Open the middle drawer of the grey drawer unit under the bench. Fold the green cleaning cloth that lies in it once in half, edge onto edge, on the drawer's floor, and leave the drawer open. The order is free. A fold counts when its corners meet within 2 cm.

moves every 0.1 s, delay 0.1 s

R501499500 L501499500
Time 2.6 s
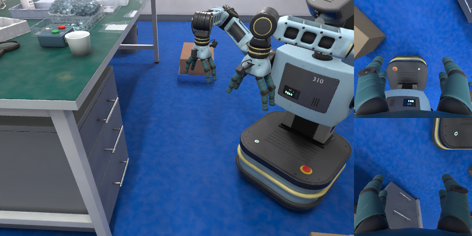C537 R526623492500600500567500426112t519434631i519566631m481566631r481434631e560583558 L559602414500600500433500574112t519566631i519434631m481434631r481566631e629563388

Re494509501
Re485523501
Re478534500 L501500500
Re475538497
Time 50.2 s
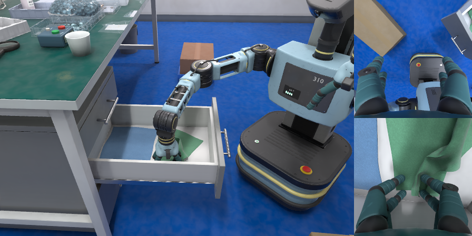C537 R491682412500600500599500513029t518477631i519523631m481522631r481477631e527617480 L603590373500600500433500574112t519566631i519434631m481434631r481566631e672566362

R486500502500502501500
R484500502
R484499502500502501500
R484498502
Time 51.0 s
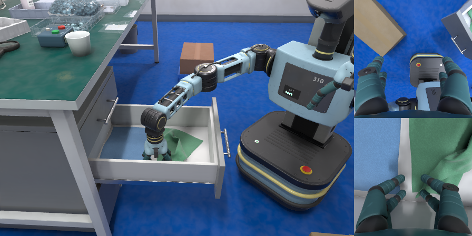C537 R482680413500600500600500509030t518477631i519523631m481523631r481477631e530617472 L603590373500600500433500574112t519566631i519434631m481434631r481566631e672566362

R498483503
R499483503500502500500
R500483503500502500500
R504481506500503500500e493487512
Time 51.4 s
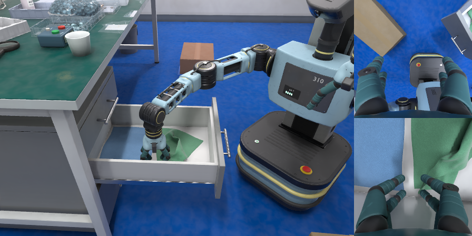C537 R481675414500600500600500506030t518477631i519523631m481523631r481477631e530615473 L603590373500600500433500574112t519566631i519434631m481434631r481566631e672566362

R511478510500505500500e489486525
R520473517500508500500
R528469523500511499500
R534472529500515499500
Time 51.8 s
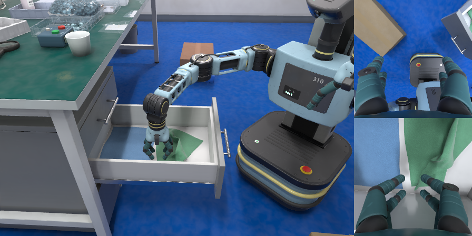C537 R485667418499600500600501500030t518477631i519523631m481523631r481477631e526610481 L603590373500600500433500574112t519566631i519434631m481434631r481566631e672566363

R538480533500518499500
R540490536501520499500
R540496536501521499500
R539500536501521498500e501499544
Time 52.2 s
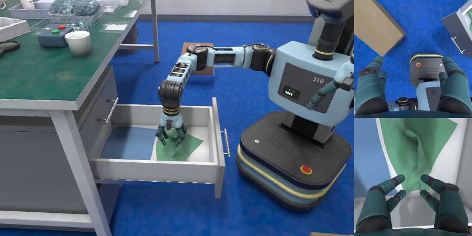C537 R497661429498600500598502479030t518477631i519523631m481523631r481477631e523608499 L603590373500600500433500574112t519566631i519434631m481434631r481566631e672566362

R539501536500521498500
R538501535500520498500
R536501533500519499500
R530501528501517499500
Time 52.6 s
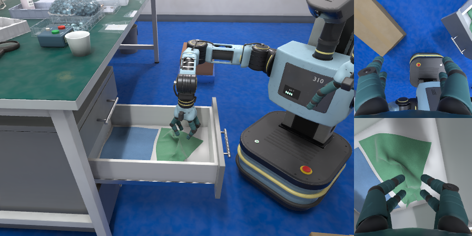C537 R511661440499600499590501456030t518477631i519523631m481523631r481477631e523607515 L603590373500600500433500574112t519566631i519434631m481434631r481566631e672566362

R524501522501514499500
R516500515501509498500
R510500509501505499500
hold
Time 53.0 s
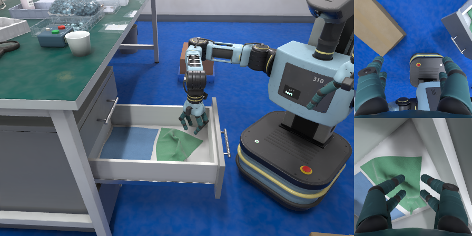C537 R518662448499600500582501443030t518477631i519523631m481523631r481477631e525608523 L603590373500600500433500574112t519566631i519434631m481434631r481566631e672566362

R502500502500501499500
hold
hold
hold
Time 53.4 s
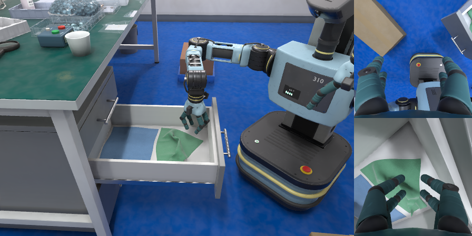C537 R519662448500600500581500441030t518477631i519523631m481523631r481477631e526608524 L603590373500600500433500574112t519566631i519434631m481434631r481566631e672566362

R502509500
R503519500
R505532501500499500500
R505540501
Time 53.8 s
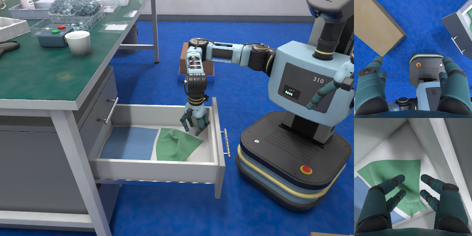C537 R519666448500600500581500442030t518477631i519523631m481523631r481477631e526609524 L603590373500600500433500574112t519566631i519434631m481434631r481566631e672566362

R505542501500499501500e499508497
R504537501e499506496
R502527500e499505496
R501517500e500507498
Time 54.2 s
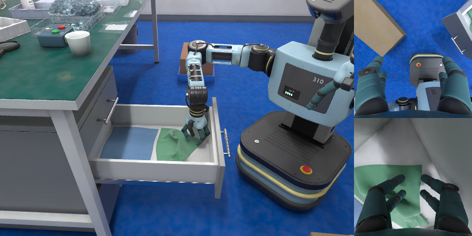C537 R521680448500600501582501442030t518477631i519523631m481523631r481477631e526612523 L603590373500600500433500574112t519566631i519434631m481434631r481566631e672566363

R501509500e500504499
hold
hold
hold
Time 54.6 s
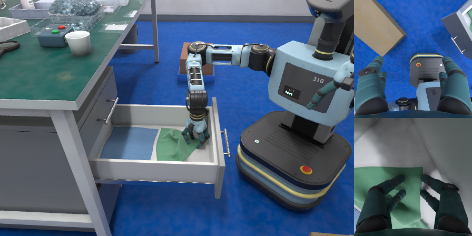C537 R521683448500600500582501442030t518477631i519523631m481523631r481477631e526614523 L603590373500600500433500574112t519566631i519434631m481434631r481566631e672566362

hold
R500500500
R500501500
R500502500
R500503500
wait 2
Rt500504500i500496500m500496500r500504500
hold
Ri500496500m500496500
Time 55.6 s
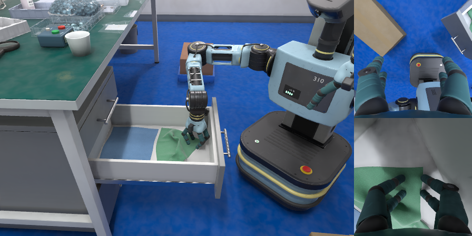C537 R521683448499600500582501442027t519479631i519522631m481522631r481478631e525614523 L603590373500600500433500574112t519566631i519434631m481434631r481566631e672566362

R501502501t500504500i500496500m500496500r500504500
Ri500496500m500496500
Rt500504500i500495500m500495500r500504500
Rt500504500
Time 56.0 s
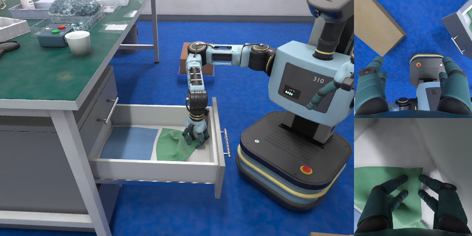C537 R521683448500600500582501442019t519483630i519519631m481518631r481482630e525614523 L603590373500600500433500574112t519566631i519434631m481434631r481566631e672566362

Ri500495500m500495500r500503501
Rt500503501m500495500r500503501
Rt500503500i500495500r500504500
Rt500504500i500495500m500495500r500504500
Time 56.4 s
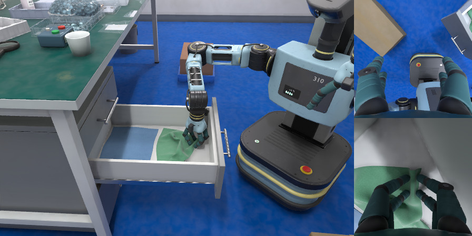C537 R521683448499600500582501442011t518487631i519514631m481513631r481486631e526614523 L603590373500600500433500574112t519566631i519434631m481434631r481566631e672566362

Rt500504500i500495500m500495500r500504500
Rt500504500i500495500r500504500
Rt500504500i500495500m500495500r500504500
Rt500503500i500494499m500495500r500504500
Rt500499500i500498499m500495500r500504500
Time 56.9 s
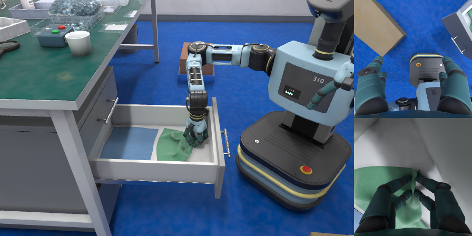C537 R521683448500600500582501442005t518491631i519512632m481508631r481491631e525614523 L603590373500600500433500574112t519566631i519434631m481434631r481566631e672566362

Rm500494500r500505500
Rm500495499r500501499
R500503501t500505498i500493497m500493496r500506497
Rt500508497i500489496m500489494r500511495
R500502501t500510496i500487494m500485492r500515493
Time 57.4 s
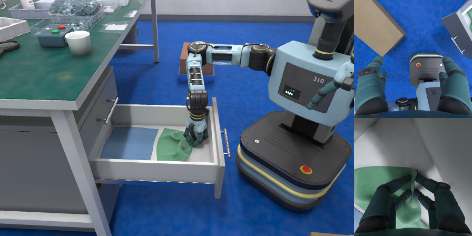C537 R521683448499600500582501443002t518490631i519509631m481507632r481490632e526614523 L603590373500600500433500574112t519566631i519434631m481434631r481566631e672566362

Ri500488495
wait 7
R500495502500499500500
R500489503500498499500
R500480504500498499500
R499473506500497499500
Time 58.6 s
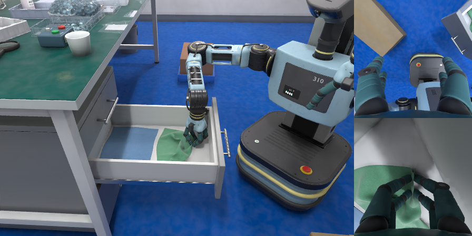C537 R521682449500600500582500443000t518492631i519508630m481507632r481491631e526613524 L603590373500600500433500574112t519566631i519434631m481434631r481566631e672566362

R494471508501494499500
R489473511502491499500
R481478514503488499500
R476485516504486499500
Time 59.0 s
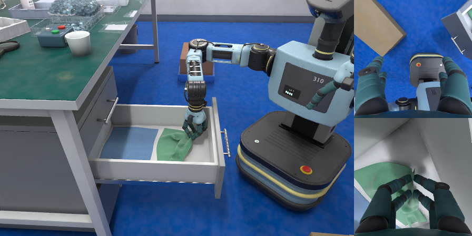C537 R518672452501600501587500450000t518492631i519508630m481507632r481491631e527611527 L603590373500600500433500574112t519566631i519434631m481434631r481566631e672566362

R473495517505485499500
R472504518506485500500
R473511518506486500500
R474515516506488500500
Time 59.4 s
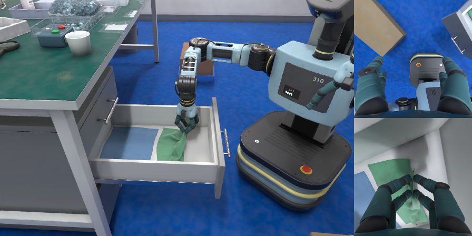C537 R510670457502600506593500464000t518492631i519508630m481507632r481491631e527610528 L603590373500600500433500574112t519566631i519434631m481434631r481566631e672566362

R475517515505489499500
R476519514505490499500
R480517512504492500500
R484514510503494500500
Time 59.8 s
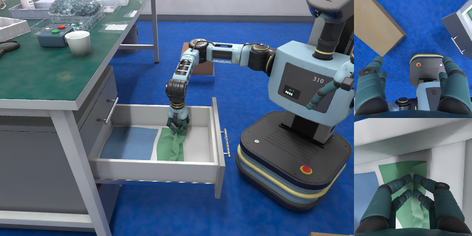C537 R501676463502599512597501477000t519492631i519508630m481507632r481491631e527612527 L603590373500600500433500574112t519566631i519434631m481434631r481566631e672566362

R490509507
R493505505501498501500
R497502502501499501500
R499501501
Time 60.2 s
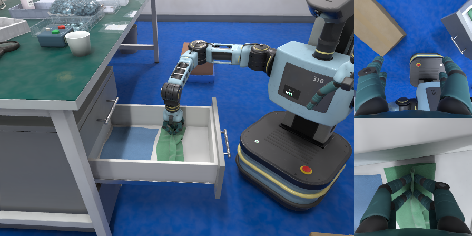C537 R497680466502599515599501483000t519492631i519508630m481507632r481491631e526613526 L603590373500600500433500574112t519566631i519434631m481434631r481566631e672566362

hold
hold
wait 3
R500499500
R497499500500499500500
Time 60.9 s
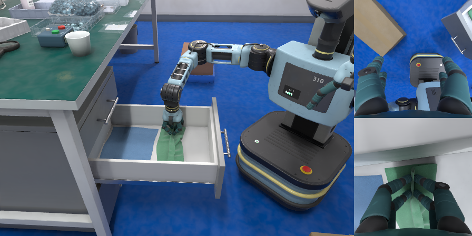C537 R497680466501599516599501483000t519492631i519508630m481507632r481491631e526613526 L603590373500600500433500574112t519566631i519434631m481434631r481566631e672566362

R494500501501498500500e498497495
R491500501502496500500
R490501501502496500500
R490501501502496500500
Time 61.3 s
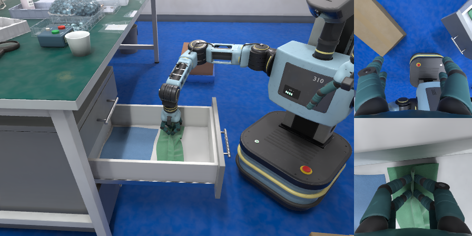C537 R494680466501598517599501486000t519492631i519508630m481507632r481491631e526612525 L603590373500600500433500574112t519566631i519434631m481434631r481566631e672566362

R492500501502497500500
R495500501501498500500
hold
hold
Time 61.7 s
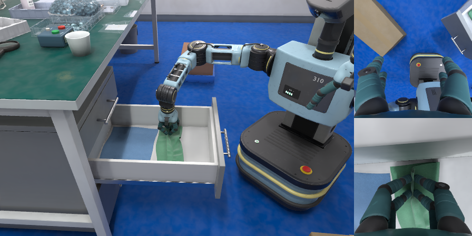C537 R492681466501598519599501489000t518492631i519508630m481507632r481491631e525612523 L603590373500600500433500574112t519566631i519434631m481434631r481566631e672566362

R500499500
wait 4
Rt500505497i500492496m500490494r500510495
Rt500497499i500502499m500501498r500500498
Rt500491501i500510501m500510500r500492500
Rt500490501i500512501m500512500r500490500
Rt500492501m500511501r500491501
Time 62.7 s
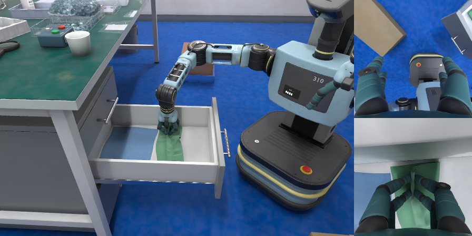C537 R491681466501598519599501489005t519488630i519510630m481509630r481489630e525612523 L603590373500600500433500574112t519566631i519434631m481434631r481566631e672566362

Ri500504500m500506500
Rt500499500m500502500r500498500
hold
hold
hold
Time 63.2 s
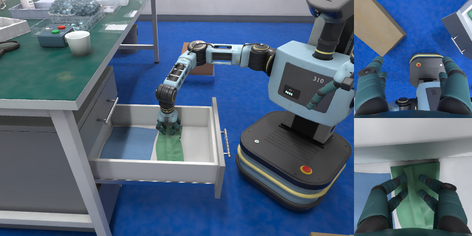C537 R491681466501598519599501489022t519481631i519519631m481519631r481481631e525612523 L603590373500600500433500574112t519566631i519434631m481434631r481566631e672566362

hold
R499500500501497500500t500497500i500503500m500503500r500497500
R497500500501495499500
R493500500501495499500
R490500500501497499500
R487499500
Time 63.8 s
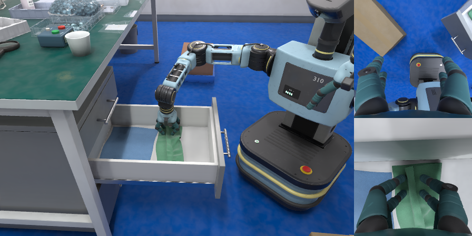C537 R490681466501598520600500494027t519478631i519521631m481522631r481478631e525613522 L603590373500600500433500574112t519566631i519434631m481434631r481566631e672566362

R485499500
R484499501
R483499501
R483499501
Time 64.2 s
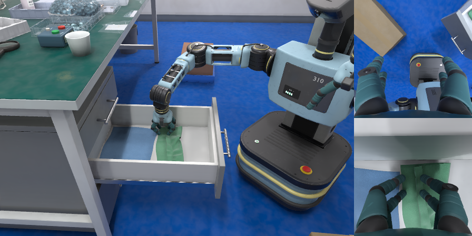C537 R485681467502598521600499495027t519478631i519522631m481522631r481478631e524613519 L603590373500600500433500574112t519566631i519434631m481434631r481566631e672566362

R484499501
R486495500
R489491499499500501500
R492486498498500501500
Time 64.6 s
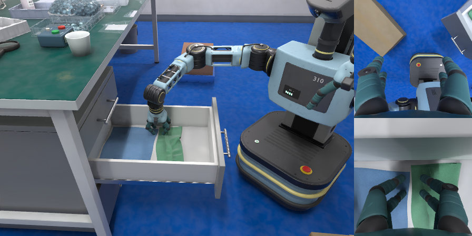C537 R480681467502598521600499495028t519478631i519522631m481522631r481478631e524613516 L603590373500600500433500574112t519566631i519434631m481434631r481566631e672566362

R495484498
R497483498498500501500
R498482498498500501500
R500480494496500500500
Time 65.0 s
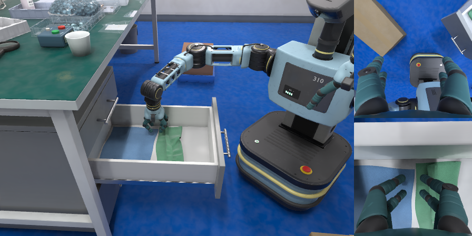C537 R477676466501598519600500495028t519478631i519522631m481522631r481478631e524612515 L603590373500600500433500574112t519566631i519434631m481434631r481566631e672566362

R504476489495500500500
R508470482493500500500
R511464476492500501500e500488499
R514463470491500501500e499488495
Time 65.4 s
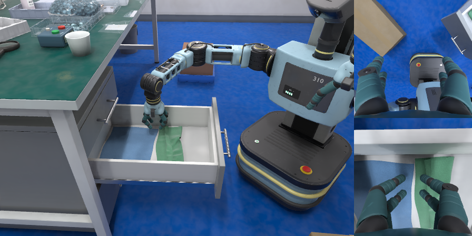C537 R478668463501599513600500495028t519478631i519522631m481522631r481478631e524610516 L603590373500600500433500574112t519566631i519434631m481434631r481566631e672566362

R516466466491500500500e499489492
R516475468493500500500e498493488
R514482472495500500500e499495489
R510490480496500500500
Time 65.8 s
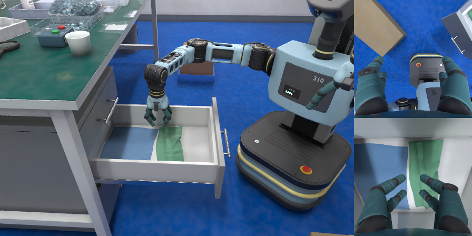C537 R483656450500600503600500495028t519478631i519522631m481522631r481478631e523606514 L603590373500600500433500574112t519566631i519434631m481434631r481566631e672566362

R506494488
hold
hold
hold
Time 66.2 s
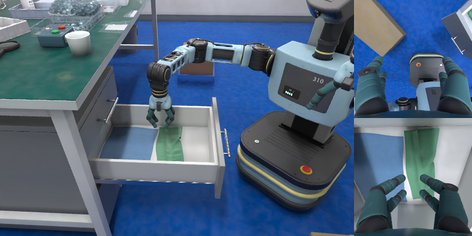C537 R485654446500600500600500495028t519478631i519522631m481522631r481478631e523605512 L603590373500600500433500574112t519566631i519434631m481434631r481566631e672566363

hold
R504503492500499500500t500494500i500506500m500506500r500494500
R508508483500497500500
R512514471500496500500
R515518463500495500500i500503500
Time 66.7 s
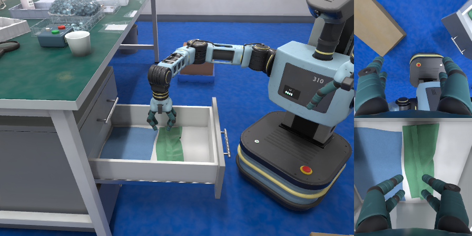C537 R487656443500600500600500497037t519473631i519526631m481527631r481473631e523606511 L603590373500600500433500574112t519566631i519434631m481434631r481566631e672566363

R518521456500495500500
R520522453500494500500
R520522453499494500500e504507460
R519521456499495500500e505506462
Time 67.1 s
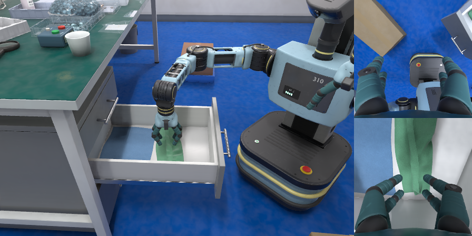C537 R493664426501600501600499504040t519472631i519528631m481528631r481472631e523609496 L603590373500600500433500574112t519566631i519434631m481434631r481566631e672566363

R516518463499496501500
R513514471499496501500
R508509481
R504504490
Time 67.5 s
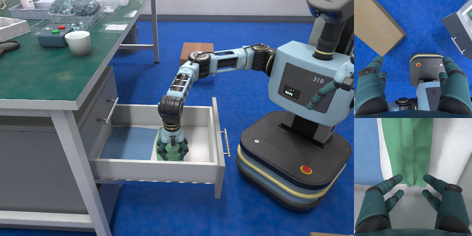C537 R497670415500600500600500508040t519472631i519528631m481528631r481472631e524610487 L603590373500600500433500574112t519566631i519434631m481434631r481566631e672566362

R502501495
hold
hold
hold
